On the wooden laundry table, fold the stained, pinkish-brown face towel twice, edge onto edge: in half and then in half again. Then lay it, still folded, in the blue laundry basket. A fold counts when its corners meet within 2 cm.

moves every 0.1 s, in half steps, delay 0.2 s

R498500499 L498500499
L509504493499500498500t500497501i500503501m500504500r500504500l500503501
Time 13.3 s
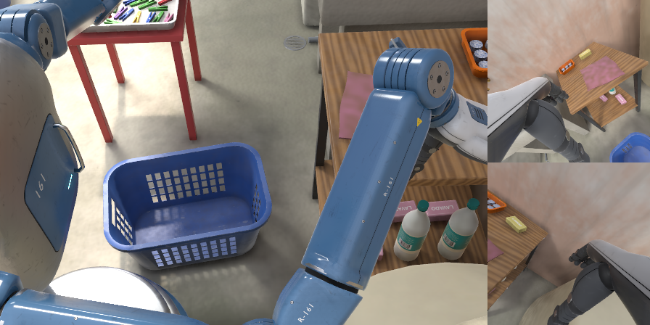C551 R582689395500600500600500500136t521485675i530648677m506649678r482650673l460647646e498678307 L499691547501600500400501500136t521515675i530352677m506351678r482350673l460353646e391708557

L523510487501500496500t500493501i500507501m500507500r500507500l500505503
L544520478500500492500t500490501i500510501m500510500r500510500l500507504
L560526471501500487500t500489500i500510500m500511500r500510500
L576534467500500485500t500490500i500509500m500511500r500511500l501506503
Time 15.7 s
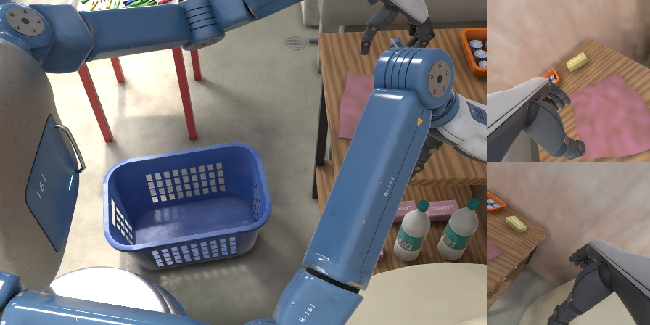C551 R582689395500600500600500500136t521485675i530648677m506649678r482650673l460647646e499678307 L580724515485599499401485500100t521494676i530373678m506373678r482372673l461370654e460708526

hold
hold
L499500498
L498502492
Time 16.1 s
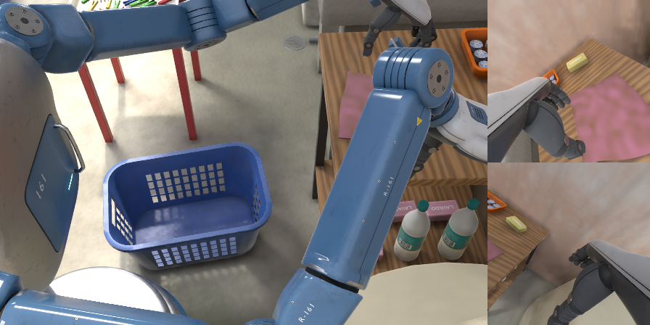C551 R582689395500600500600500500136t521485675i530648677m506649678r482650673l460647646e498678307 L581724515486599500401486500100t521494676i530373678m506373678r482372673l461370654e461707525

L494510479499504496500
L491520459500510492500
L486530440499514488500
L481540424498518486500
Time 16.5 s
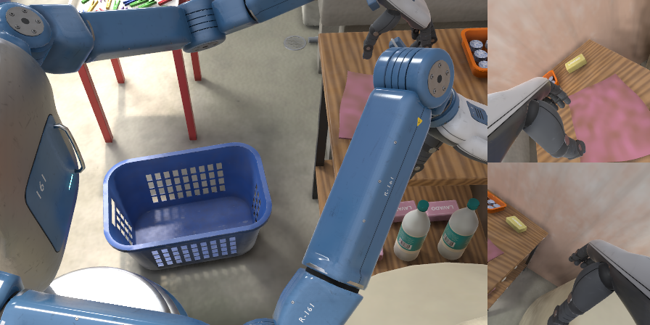C551 R582689395500600500600500500136t521485675i530648677m506649678r482650673l460647646e498678307 L581726512487599500401487502100t521494676i530373678m506373678r482372673l461370654e461709525

L479550417498522484500
L482558420498522484500
L488566441497514488500
L492568465
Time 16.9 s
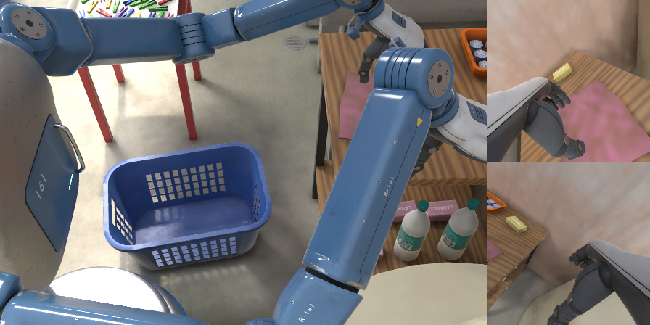C551 R582689395500600500600500500136t521485675i530648677m506649678r482650673l460647646e498678307 L578734497498600501401498516100t521494676i530373678m506373678r482372673l461370654e454718524

L496558485
L496540495498500501500
L498520501
hold
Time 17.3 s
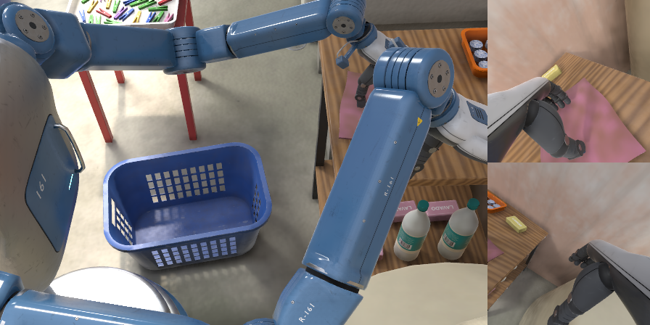C551 R582689395500600500600500500136t521485675i530648677m506649678r482650673l460647646e499678307 L577747490502600500402502520100t522494676i530373678m506373678r482372673l461370654e448726522

hold
L498498499
hold
hold
L495498497
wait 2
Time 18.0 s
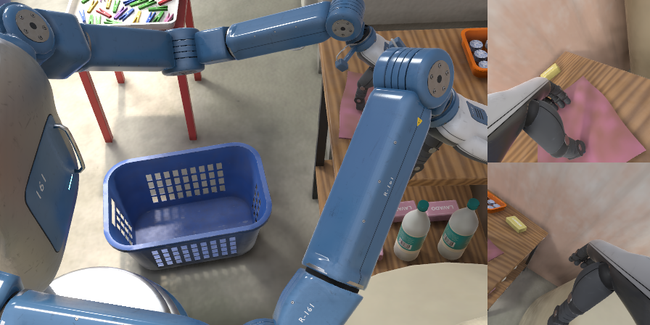C551 R582689395500600500600500500136t521485675i530648677m506649678r482650673l460647646e498678307 L577748491502600500402502520100t522494676i530373678m506373678r482372673l461370654e447727522

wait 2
L499502498
L499506498
L498508499
L498506499
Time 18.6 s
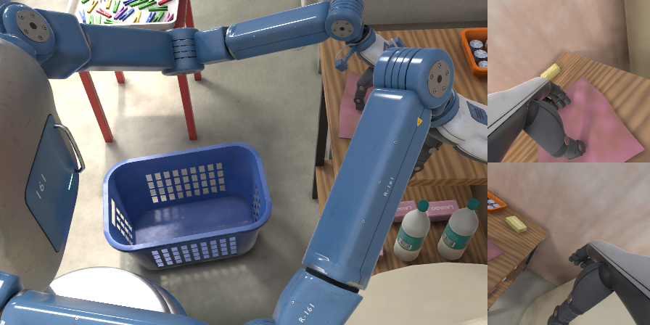C551 R582689395500600500600500500136t521485675i530648677m506649678r482650673l460647646e498678307 L577748491502600500402502520100t522494676i530373678m506373678r482372673l461370654e447727522

hold
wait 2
L487506499500496500500
L472506497500490500500
L454506498500482500500
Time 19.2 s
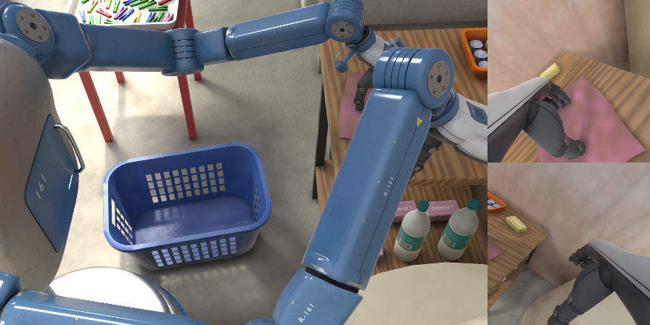C551 R582689395500600500600500500136t521485675i530648677m506649678r482650673l460647646e498678307 L577749490502600500402502520100t521494676i530373678m506373678r482372673l461370654e447728522

L439508496501478502500
L441508496501478502500t500501501
L449508495501480502500m500501501
L468508496501488502500
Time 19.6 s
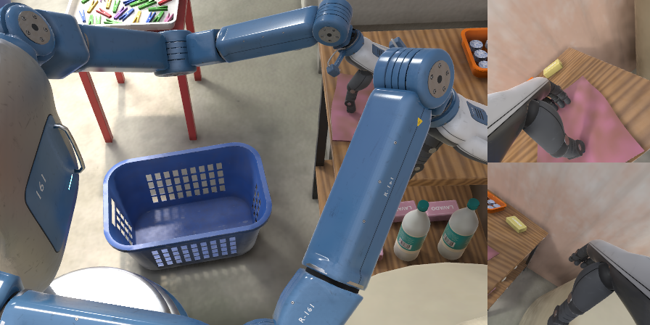C551 R582689395500600500600500500136t521485675i530648677m506649678r482650673l460647646e499678307 L570749490502600500400502509100t521493676i530373678m506372678r482372673l461370654e441730525

L483508498t501503500i500499500m500501500
Lt501499500i500501500r500504500l500503501
Lt502494500i500503500m500503499r500505500l500504501
Lt501489500i500506500m500504500
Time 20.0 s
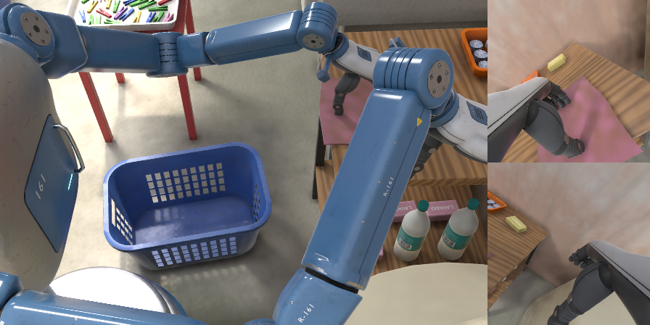C551 R582689395500600500600500500136t521485675i530648677m506649678r482650673l460647646e498678307 L563749490502600500400502500099t520492677i530372678m506372678r482372673l461370654e436733526

L501508498
L512508499t501493500i500504500m500504500r500503500l500502500
L512508499i500503500m500504500r500505500l500504500
Lt501498500m500502500r500505500l500505500
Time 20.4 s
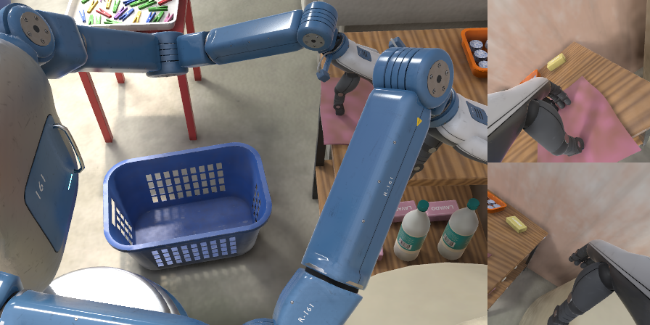C551 R582689395500600500600500500136t521485675i530648677m506649678r482650673l460647646e499678307 L563749490501600500400501500090t521487677i530377678m506375678r482377673l461374655e436732526

Lr500504500l500504500
Lt500499500m500501501r500503500
Ll500502500
L503508497t500500499
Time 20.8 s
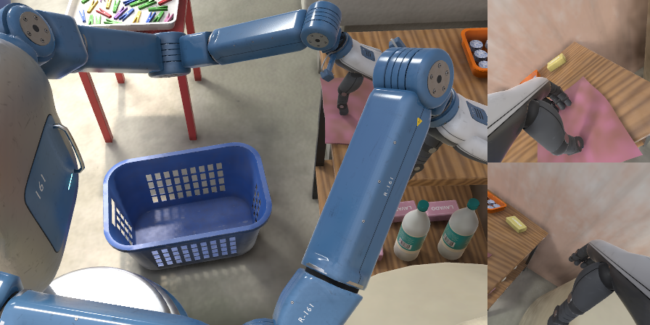C551 R582689395500600500600500500136t521485675i530648677m506649678r482650673l460647646e498678307 L565749490501600500400501500085t521486677i530380678m506379677r482382673l461380655e438732525

L512508497r500501500
L512508497
Lt501498500i500501500m500499500r500502500l500501500
Lm500499500
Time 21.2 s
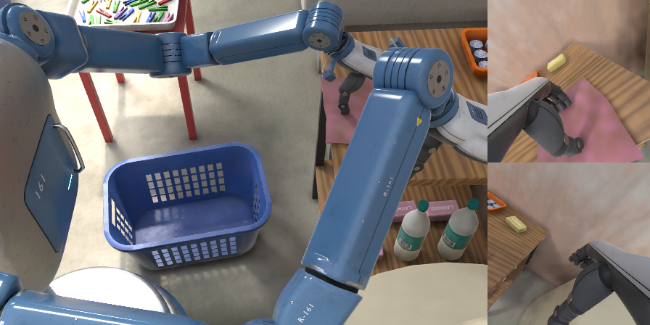C551 R582689395500600500600500500136t521485675i530648677m506649678r482650673l460647646e498678307 L566749490501600500400501500085t521488676i530380678m506382678r482384673l461382655e439732525

Ll500501500
L498500499
L498490499t500499501i500499500m500498501r500498500l500498500
L498476501t500504501i500495500m500494501r500492500l501496500
L481462514499500498500t500509500i500491500m500491500r500486500l500488499
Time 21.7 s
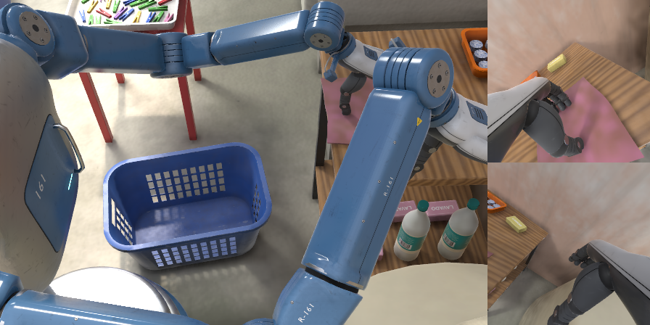C551 R582689395500600500600500500136t521485675i530648677m506649678r482650673l460647646e498678307 L567749490502600500400502500085t521487676i530381678m506382678r482385673l461383655e439732524

L457456531498498494500i500492500m500491500r500487500l500487498
L440460546500498492500
L437466550500500492500t500502500m500498500
L446476544498500494500
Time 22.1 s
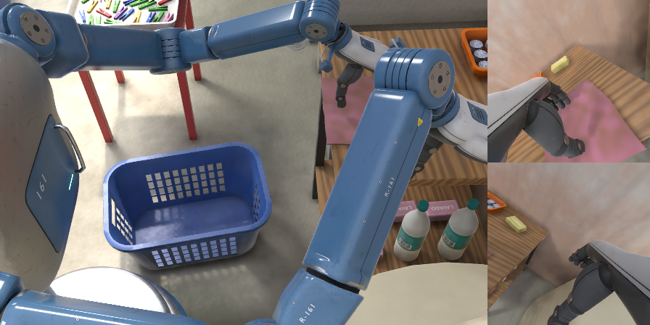C551 R582689395500600500600500500136t521485675i530648677m506649678r482650673l460647646e499678307 L563743493503600500400503499100t521494677i530373678m506373678r482373673l461371654e436730528

L457484533
L474490518500500500500
L488496508
hold
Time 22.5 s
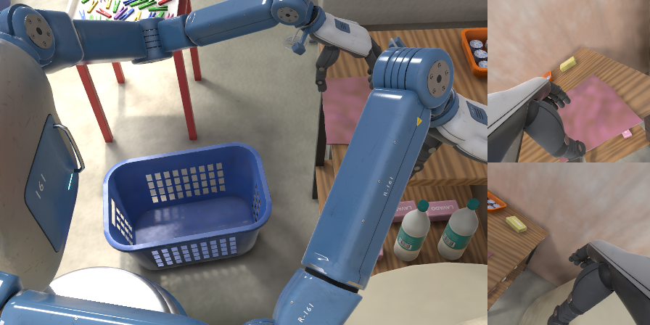C551 R582689395500600500600500500136t521485675i530648677m506649678r482650673l460647646e498678307 L553737502509600499400509499104t521496677i530371678m506371678r482370673l461368653e424729537

L498500499
hold
R497500497 Lt500501500i499498500m500503499
Lt500506500i497492500m500524492r500516498l500505502
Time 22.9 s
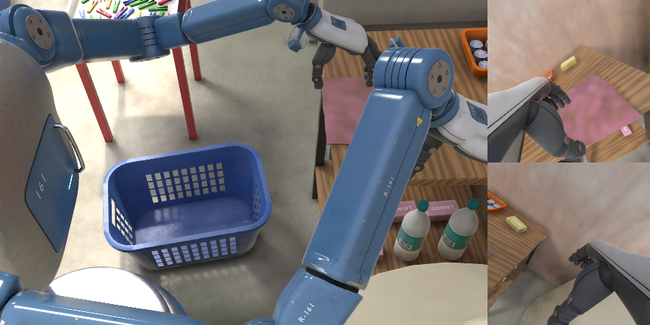C551 R582689395500600500600500500136t521485675i530648677m506649678r482650673l460647646e499678307 L551737503509600500400509499104t521496677i530371678m506371678r482370673l461368653e423728538

Lt501513500i495487500m501550470r500546483l504535503
Lt501515500i494489500m502559440r502567450l509570481
Lt500513498i495490498m503539439r504553431l509568446
Li497494498m502515461l505538434
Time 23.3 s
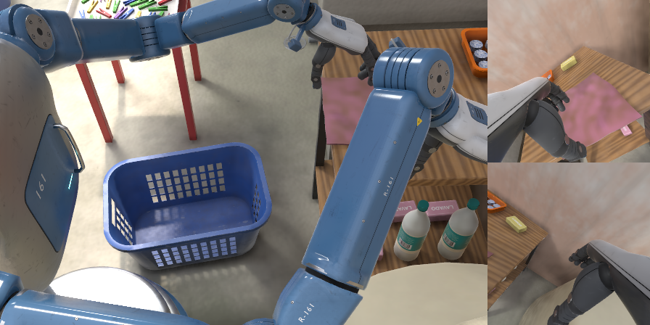C551 R582689395500600500600500500136t521485675i530648677m506649678r482650673l460647646e498678307 L551736503508600500400508499101t521503677i527363678m506399667r482391669l462379656e423728538

Lt500503499r501505477l500505455
Lm500501496l499496483
Li500499500r500500497l501500497
L498500499t500492502i500507502m500500499r500499493l501501496
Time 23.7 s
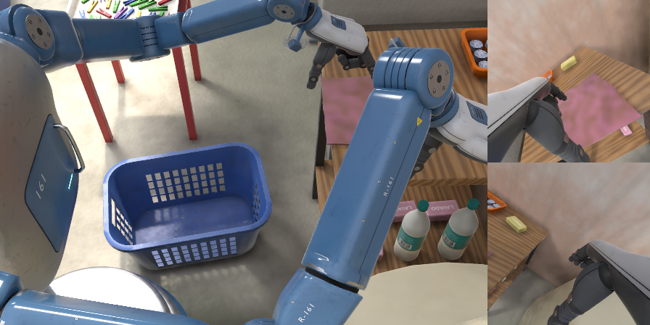C551 R582689395500600500600500500136t521485675i530648677m506649678r482650673l460647646e498678307 L551736503509600500400509499099t521515675i522352676m509438607r486444601l470446592e423728538

L492500500500500494500t500489502i500511502
L484500502501500489500i500504501
L478502504500498485500t500495500i500499499
L478502504500498485500t499497500i499496498
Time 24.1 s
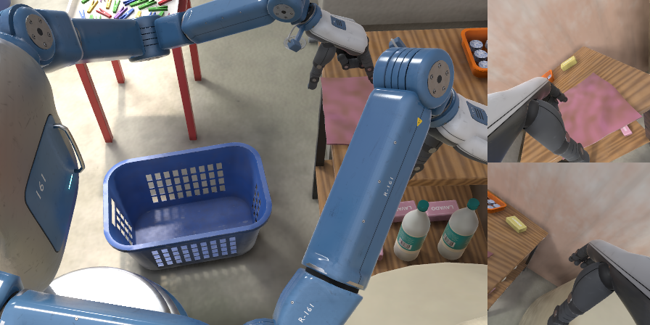C551 R582689395500600500600500500136t521485675i530648677m506649678r482650673l460647646e498678307 L551736503510600500400510499088t522509677i522362679m509438605r486443595l470445585e422728538

L480504501500500485500t500497500i500497498
L480502501501500487500t500496500i500495498
L480502503499500488500i500494498
L480502503499500488500t500497500i500494498
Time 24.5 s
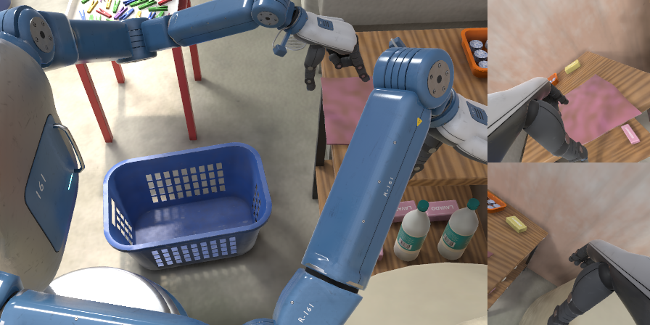C551 R582689395500600500600500500136t521485675i530648677m506649678r482650673l460647646e498678307 L548736504520598500402520499079t521503677i521368681m509438605r486443594l470445585e412731539

L480504501501500487500t500496500i500490498
L480504501501500487500
L482504503500500485500t500497500
L482504501500500485500t500497500
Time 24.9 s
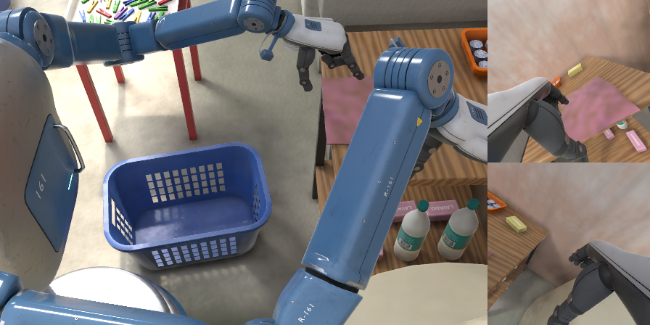C551 R582689395500600500600500500136t521485675i530648677m506649678r482650673l460647646e498678307 L544737504529596500404529499075t522499677i522366680m509438605r486443594l470445585e403734539

L484504502501500487500t500497500
L484504502501500487500t500497500
L485508500501500487500t500497500
L484510500500498485500t500497500
